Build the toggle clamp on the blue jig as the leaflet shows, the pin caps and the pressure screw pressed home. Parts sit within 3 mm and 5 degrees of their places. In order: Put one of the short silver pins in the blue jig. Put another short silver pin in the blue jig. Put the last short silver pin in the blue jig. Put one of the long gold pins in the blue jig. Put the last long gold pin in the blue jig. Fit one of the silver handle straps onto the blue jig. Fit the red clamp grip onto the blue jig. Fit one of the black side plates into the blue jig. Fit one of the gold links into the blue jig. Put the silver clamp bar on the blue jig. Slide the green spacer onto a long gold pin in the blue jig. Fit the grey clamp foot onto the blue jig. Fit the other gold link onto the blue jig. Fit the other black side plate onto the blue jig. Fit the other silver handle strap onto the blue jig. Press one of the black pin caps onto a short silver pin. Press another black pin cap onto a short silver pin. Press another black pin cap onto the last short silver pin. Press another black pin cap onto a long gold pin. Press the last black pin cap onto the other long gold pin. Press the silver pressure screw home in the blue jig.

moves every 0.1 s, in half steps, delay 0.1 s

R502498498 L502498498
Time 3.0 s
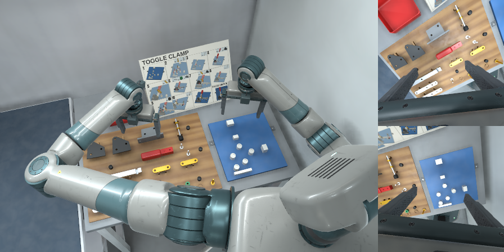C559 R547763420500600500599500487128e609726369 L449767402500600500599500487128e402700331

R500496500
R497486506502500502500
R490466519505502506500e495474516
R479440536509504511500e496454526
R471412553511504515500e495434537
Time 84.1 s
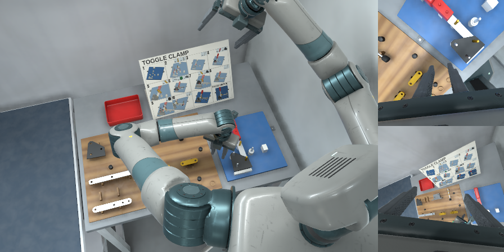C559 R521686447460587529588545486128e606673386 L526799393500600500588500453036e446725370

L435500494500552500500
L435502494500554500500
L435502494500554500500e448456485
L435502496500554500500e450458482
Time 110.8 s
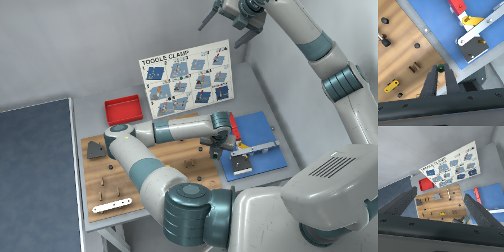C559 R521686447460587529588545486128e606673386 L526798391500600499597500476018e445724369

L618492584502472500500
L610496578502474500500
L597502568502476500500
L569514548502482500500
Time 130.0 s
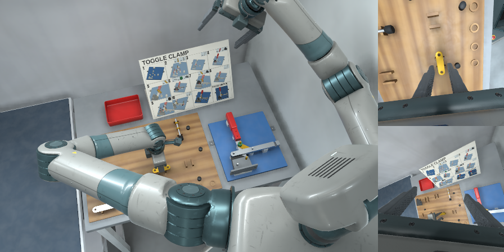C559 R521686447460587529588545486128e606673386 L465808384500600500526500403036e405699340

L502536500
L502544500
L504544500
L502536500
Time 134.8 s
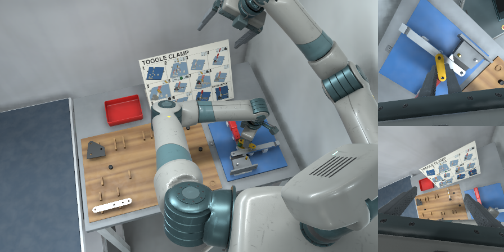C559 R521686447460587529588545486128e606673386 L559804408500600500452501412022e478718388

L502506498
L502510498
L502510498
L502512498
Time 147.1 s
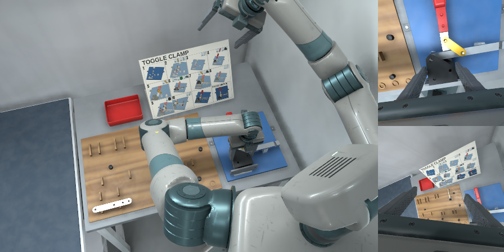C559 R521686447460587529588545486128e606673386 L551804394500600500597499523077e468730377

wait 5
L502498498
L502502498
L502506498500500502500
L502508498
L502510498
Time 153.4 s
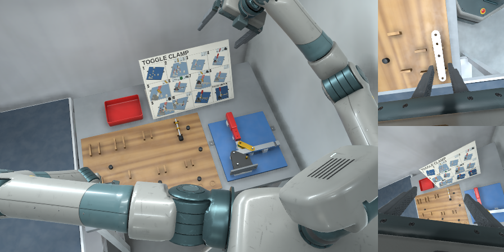C559 R521686447460587529588545486128e607673386 L412808343500600500526500403038e391666306

L502508500
L504520500
L504536502
L504544502
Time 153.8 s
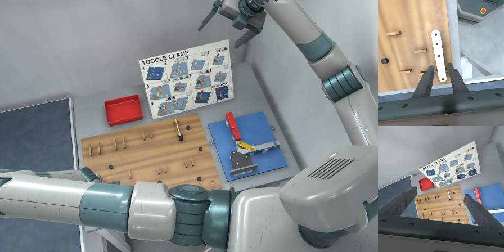C559 R521686447460587529588545486128e606673386 L412810343500600500526500403038e391667307

L504544500
L504538498
hold
hold
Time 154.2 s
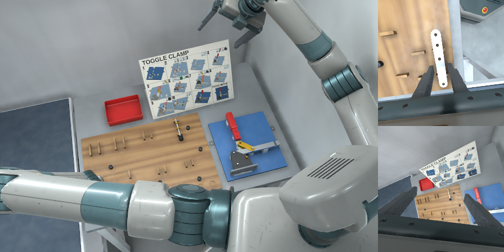C559 R521686447460587529588545486128e606673386 L412817343500600500526500403038e392673311

L502502498
L502500498500500500462
hold
hold
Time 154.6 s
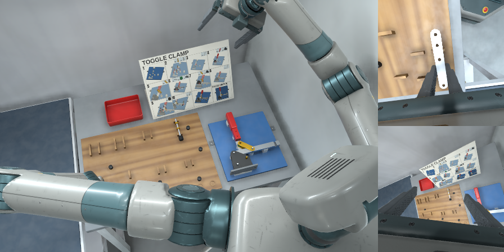C559 R521686447460587529588545486128e607673386 L412818343500600500526500403024e392674311

hold
L502496498
L502486498
L504470500
L508442501500498500500
L521418506500494500500
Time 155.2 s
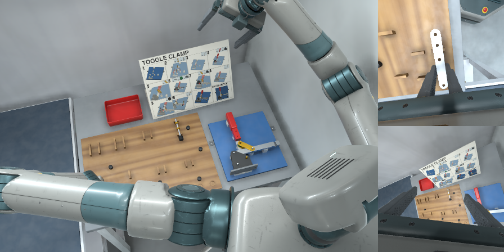C559 R521686447460587529588545486128e606673386 L412817343500600500526500403024e392673311

L550410518500484500500
L585418532500474500500
L613442546500466500500
L632464556500460500500
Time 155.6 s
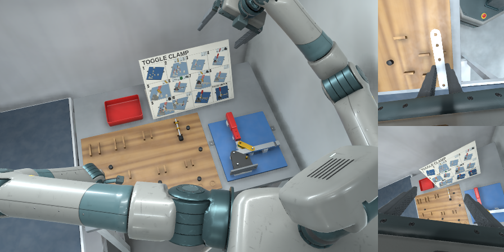C559 R521685447460587529588545486128e607673386 L420803347500600500534500406024e391667307

L638482560500458500500
L640488562500456500500
L642492561500456500500e524580588
L644492561502456500500e533582597
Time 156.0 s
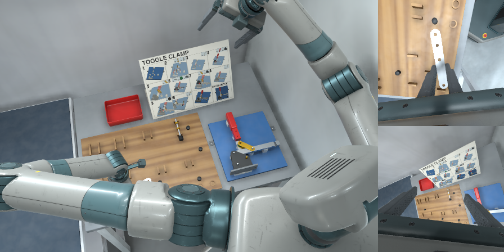C559 R521686447460587529588545486128e606673386 L439800355500600500552500415024e392674314

L644492561502456500500e544582608
L644492561502456500500
L642492559500454500500
L642492561500454500500
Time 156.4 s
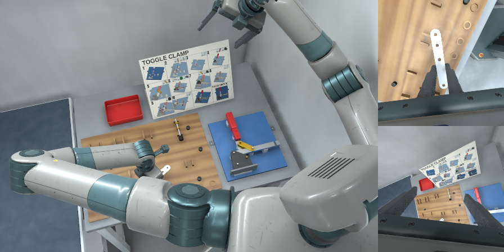C559 R521686447460587529588545486128e607673386 L461800364500600500571500430024e398687330

L642492559500456500500
L644492561502456498500
L644492561502456500500
L644494561502454500500
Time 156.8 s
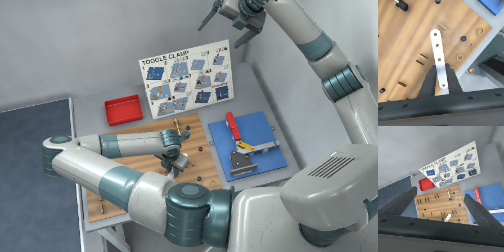C559 R521686447460587529588545486128e606673386 L483799374500600500586500449024e409700346

L644492559500454500500e612566600
L644494559500456500500e617558596
L644492561502456500500e621552589
L644492561502456500500
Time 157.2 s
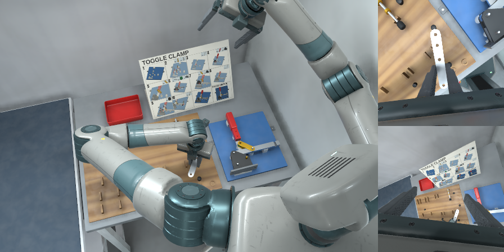C559 R521686447460587529588545486128e606673386 L505799384500600500596500471024e426711362

L644492559502456498500
L644492559502456498500
L644492559502456498500
L640492560502456500500e638530556
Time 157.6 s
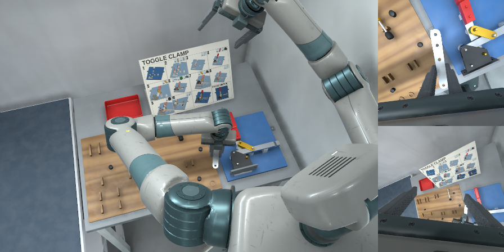C559 R521686447460587529588545486128e606673386 L527798393500600500600500495024e446719373

L631496554502458500500e633524548
L617502548502464500500
L585516534502474500500
L556526521502482500500
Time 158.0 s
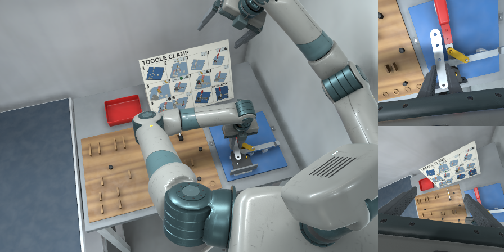C559 R521686447460587529588545486128e606673386 L548798402500600500598500518024e466724381

L529528509
L514522503
L506514499
L504508498
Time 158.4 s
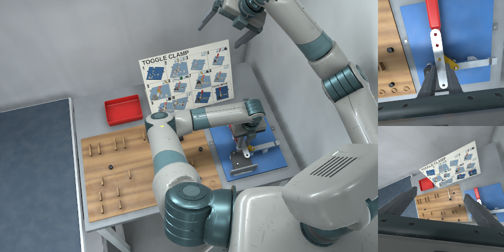C559 R521686447460587529588545486128e606673386 L554802405500600500597500526024e473727381

L502504498
hold
hold
hold
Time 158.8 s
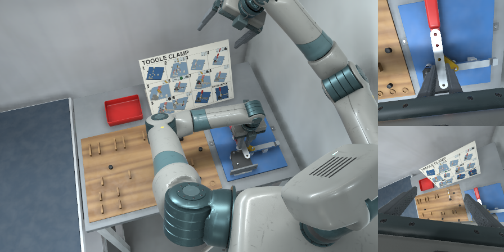C559 R521686447460587529588545486128e606673386 L555804405500600500597500526024e474727381

hold
L500500498
L500504498
L502508498
L502510498
L502512498500500500500
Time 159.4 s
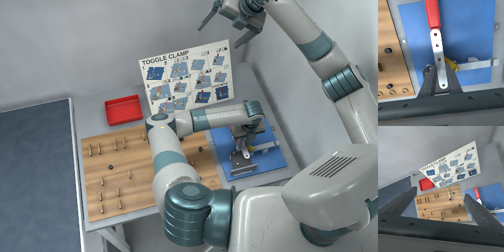C559 R521686447460587529588545486128e606673386 L554804405500600500597500526024e474728381

L502512498
L502512496
L502512498
L502510498
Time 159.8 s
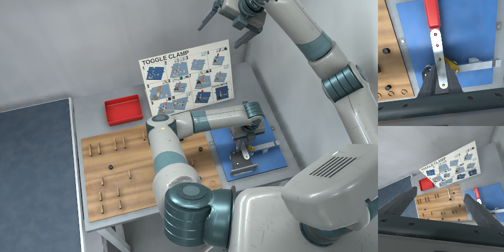C559 R521686447460587529588545486128e606673386 L554807405500600500597500526024e474729380

L502506498
hold
hold
hold
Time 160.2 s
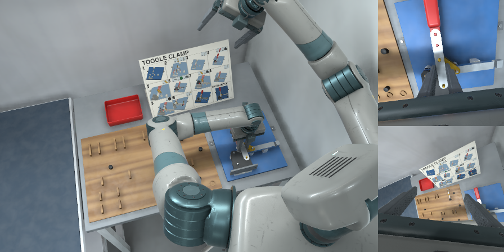C559 R521686447460587529588545486128e606673386 L555808405500600500597500526024e474729380

hold
L500500498500500500510
L500500498500500500507
hold
hold
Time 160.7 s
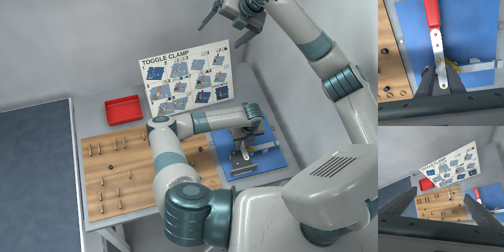C559 R521686447460587529588545486128e606673386 L554808405500600500597500526031e474729380

L502492498
L502482498
L490464499
L470448501
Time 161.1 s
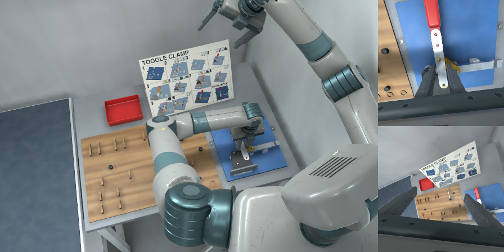C559 R521686447460587529588545486128e606673386 L554807405500600500597500526031e474729380

L440444501e440464505
L404456505
L378474507
L362490509
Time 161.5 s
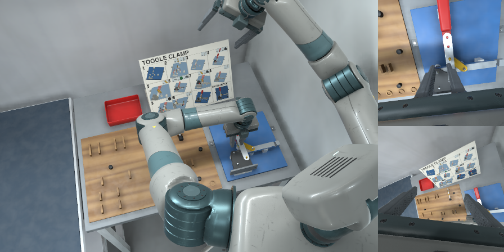C559 R521686447460587529588545486128e606673386 L544800406500600500597500526031e466725380

L358502509
L356510509
L368520508e408472456
L386532506
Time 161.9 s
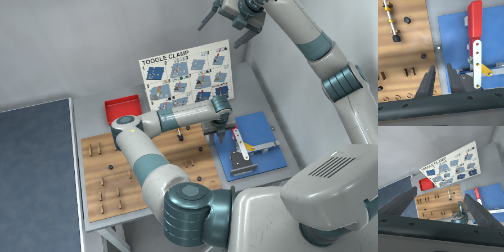C559 R521686447460587529588545486128e606673386 L522800408500600500597500525031e448721374

L416540504
L450540501
L478532500
hold
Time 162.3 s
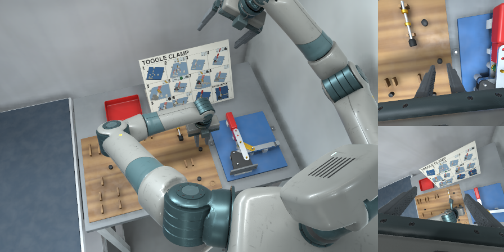C559 R521686447460587529588545486128e606673386 L509806409500600500597500525031e438718368

hold
hold
hold
hold
L502506498
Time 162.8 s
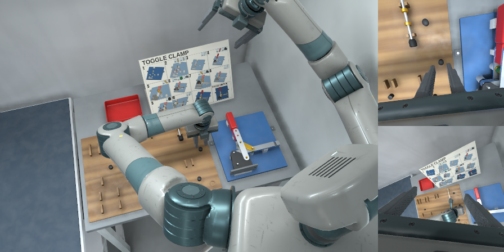C559 R521686447460587529588545486128e606673386 L509808409500600500597500526031e438719368

L502516498
L502534498
L502546500
L502552500
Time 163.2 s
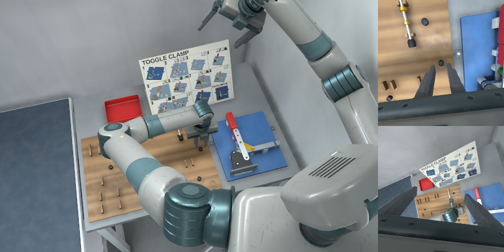C559 R521686447460587529588545486128e606673386 L509811410500600500597500526031e438720367

L502548500
L502540500
L502530500
hold
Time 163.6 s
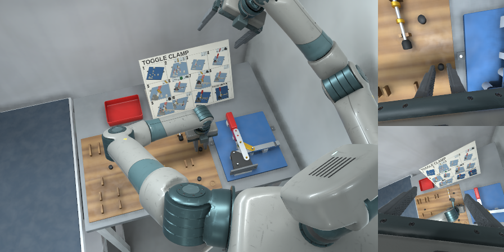C559 R521686447460587529588545486128e606673386 L509819410500600500597500526031e441724367

L502508496
L502502498500500500500
L502498498500500500469
L502498498
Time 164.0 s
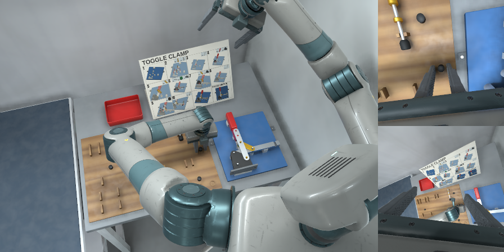C559 R521686447460587529588545486128e606673386 L509821410500600500597500526028e441725366

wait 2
L502496498
L502486498
L502468498
L502438498e489470513
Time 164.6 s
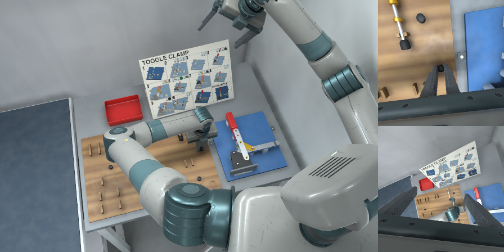C559 R521686447460587529588545486128e606673386 L509820410500600500597500526017e441725366

L507412493
L530396479
L559398462
L591420441
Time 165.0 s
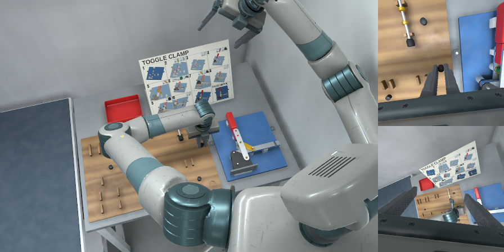C559 R521686447460587529588545486128e606673386 L511808409500600500597499526017e439720368

L612444430
L625468420e580530535
L629480418
L627490420
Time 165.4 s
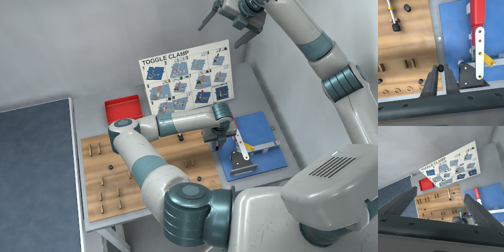C559 R521686447460587529588545486128e606673386 L528799398500600500597500526017e446721372

L618498425
L593512441
L562526458
L534528477
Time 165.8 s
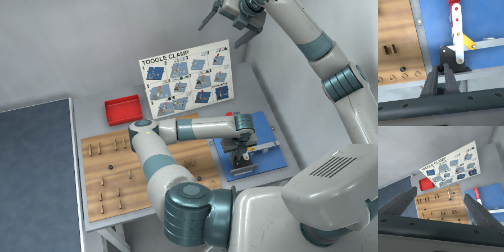C559 R521686447460587529588545486128e606673386 L545799387500600500597500526017e460728375

L517522488
L507514493
L504510496
L502506498
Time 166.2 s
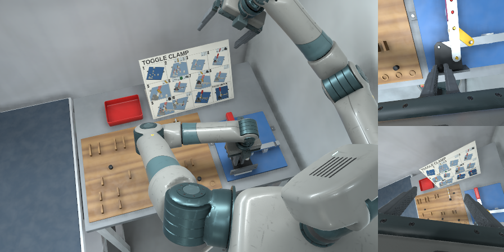C559 R521686447460587529588545486128e606673386 L547803385500600500597500526017e464731374

hold
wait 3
L502500498
L502502498
L502506498
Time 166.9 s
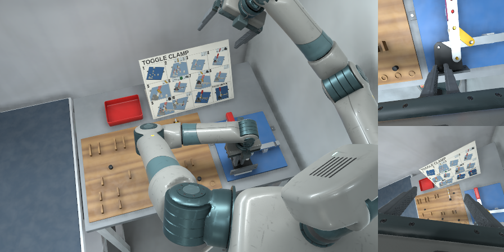C559 R521686447460587529588545486128e606673386 L548804385500600500597500526017e464732374

L502510498
L502512498
L502514498
L502514498
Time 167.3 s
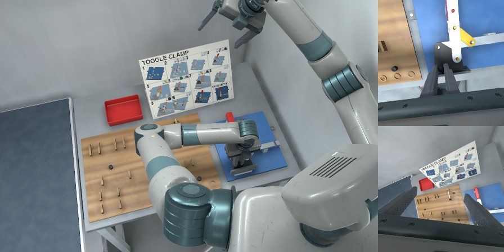C559 R521686447460587529588545486128e606673386 L548805386500600500597500526017e464732374

L502514498
L502514498e504500502
L502516498
L502520498
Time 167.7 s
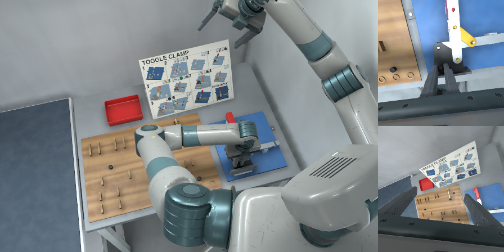C559 R521685447460587529588545486128e606673386 L548807386500600500597500526017e464733374

L502524498
L500526498
L502500500
L502498498
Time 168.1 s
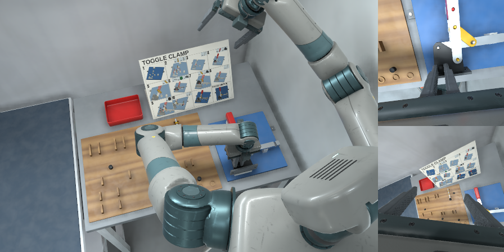C559 R521685447460587529588545486128e606673386 L548807386500600500597500526017e465733374

hold
hold
hold
hold
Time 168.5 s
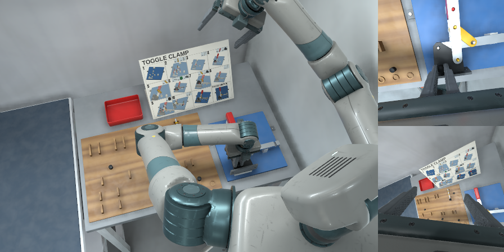C559 R521686447460587529588545486128e606673386 L548807386500600499597500526017e465733374

L502494498
L502492498
hold
hold
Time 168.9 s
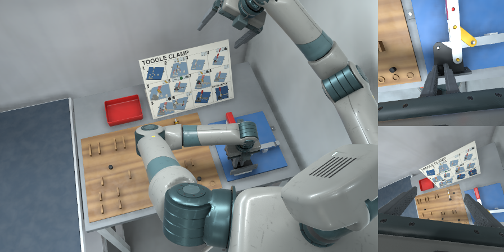C559 R521686447460587529588545486128e606673386 L548807386500600500597500526017e464733374

hold
L502498498
hold
hold
hold
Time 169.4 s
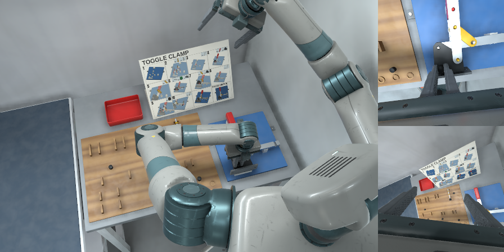C559 R521686447460587529588545486128e606673386 L548807386500600500597500526017e464733373

L502498498
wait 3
L502498498500500500510
L502498498500500500508
hold
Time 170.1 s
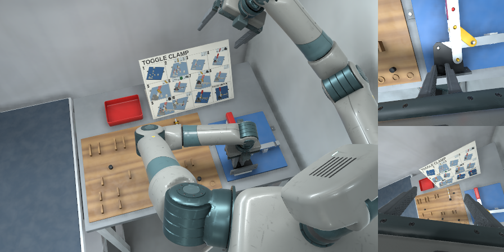C559 R521686447460587529588545486128e606673386 L548807386500600500597500526027e464733373

L500490498
L498478496
L485464493
L467452487500500500508
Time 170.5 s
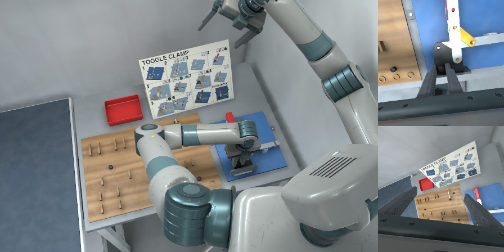C559 R521686447460587529588545486128e606673386 L548806385500600500597500526025e464732374

L440454479
L411464470
L388480464
L376494459e383464450
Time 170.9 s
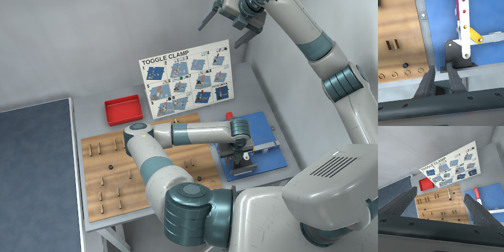C559 R521686447460587529588545486128e606673386 L538800383500600500597500526033e456729372

L372504457
L372512457
L384522462
L405534469
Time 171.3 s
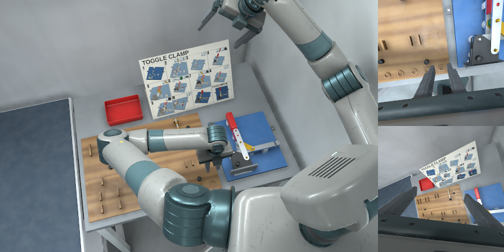C559 R521686447460587529588545486128e606673386 L518800377501600500597499526033e437724364

L436540476
L463540487
L483530493
hold
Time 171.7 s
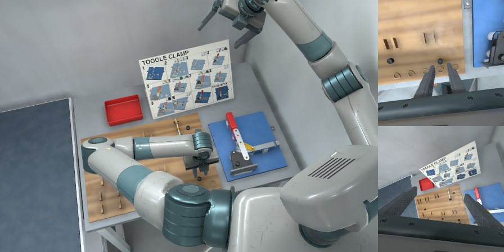C559 R521686447460587529588545486128e606673386 L507806374501600500597500525033e427721355

hold
hold
hold
L502500498
L502506498
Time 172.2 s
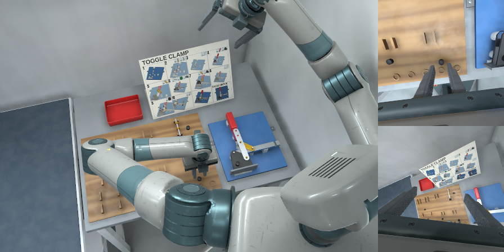C559 R521686447460587529588545486128e606673386 L507808374500600500597500526033e426722354

L504516498
L504532500
L504546500e514516501
L504552500
